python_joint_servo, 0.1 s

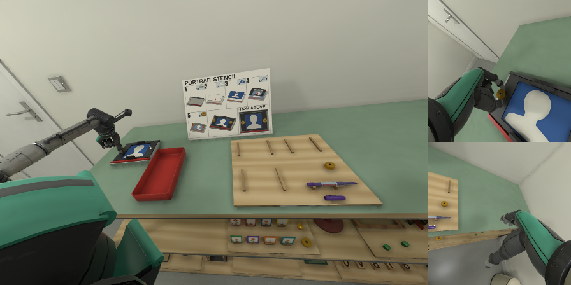R joints 94 52 -49 112 -113 102 -132, 532 -199 242, 0 0 -100, 100 0 0, 96, tips 15 -12 123, 21 106 124, 4 106 125, -13 107 122, -28 104 102. L joints 103 113 -94 80 56 -70 69, 250 809 41, 0 0 -100, 8 -100 0, 7, tips 5 -32 124, 25 -62 126, 7 -45 69, -10 -42 62, -21 -40 56. Torso joints 171. Base. Head 41 26. Camera 167 60 409, 56 59 -58, 64 -76 -14
right.servo_j([1.649, 0.905, -0.861, 1.957, -1.981, 1.772, -2.301])
right.gripper.move(0.096)
right.move_thumb(0.015, -0.012, 0.123)
right.move_index(0.021, 0.106, 0.124)
right.move_middle(0.004, 0.106, 0.125)
right.move_ring(-0.013, 0.107, 0.122)
right.move_little(-0.028, 0.104, 0.102)
left.servo_j([1.802, 1.977, -1.646, 1.402, 0.979, -1.227, 1.204])
left.gripper.move(0.007)
left.move_thumb(0.005, -0.032, 0.124)
left.move_index(0.025, -0.062, 0.126)
left.move_middle(0.007, -0.045, 0.069)
left.move_ring(-0.010, -0.042, 0.062)
left.move_little(-0.021, -0.040, 0.056)
torso.move(0.171)
base.move(0.000, 0.000, 0.000)
head.move(0.715, 0.460)

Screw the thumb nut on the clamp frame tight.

left.servo_j([1.802, 1.977, -1.647, 1.401, 0.980, -1.225, 1.202])
left.gripper.move(0.000)
left.move_thumb(0.008, -0.047, 0.122)
left.move_index(0.023, -0.046, 0.121)
left.move_ring(-0.010, -0.042, 0.061)
head.move(0.713, 0.460)
